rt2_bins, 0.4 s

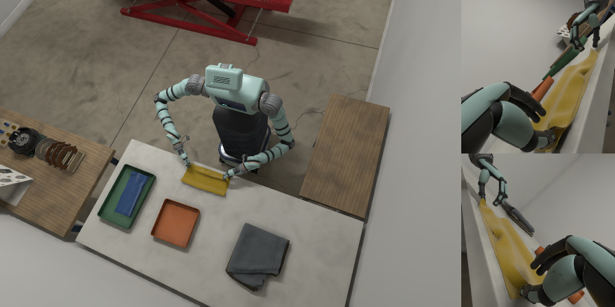R 509 -165 31, 39 40 -83, 59 59 56, 25, tips 13 21 104, 18 58 105, 3 58 106. L 511 100 32, 39 -39 -83, -59 59 -55, 22, tips 13 -22 104, 18 -57 105, 4 -57 105. Base. Camera 856 421 1580, -30 -21 -93, -35 93 -10

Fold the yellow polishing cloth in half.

0 121 121 130 123 133 128 176 128 128 128 128 128 128 128 128 128 121 135 131 132 133 128 186 128 128 128 128 128 128 128 128 128 128 128 128
